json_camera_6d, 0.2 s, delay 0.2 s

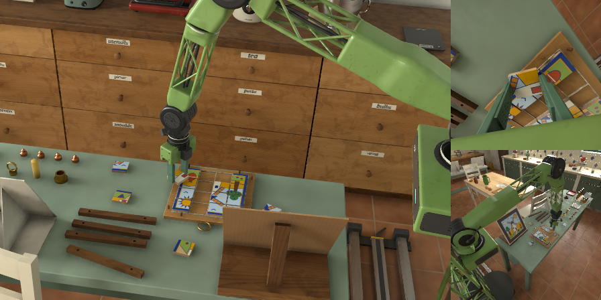R -151 85 1928, -6 80 59, 63 -43 64, 49. Base. Camera 1262, 5 -81 -59
{"arm": {"position": [-0.151, 0.085, 1.928], "rotation": [-0.771, -0.413, 0.484, 0.634, -0.430, 0.643], "gripper": 0.049}, "base": [0.000, 0.000, 0.000]}

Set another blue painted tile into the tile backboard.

{"arm": {"position": [-0.071, 0.096, 1.930], "rotation": [-0.984, -0.139, 0.112, 0.172, -0.580, 0.796], "gripper": 0.043}, "base": [0.000, 0.000, 0.000]}
